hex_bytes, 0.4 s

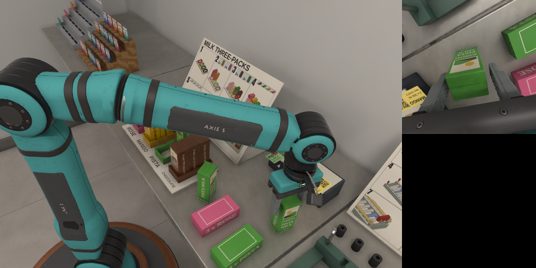R 217 598 436, 0 100 0, -94 0 -34, 62. Base. Camera 694, 0 64 77, 100 0 0

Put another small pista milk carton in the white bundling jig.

8008008007F77FC80082F800800800
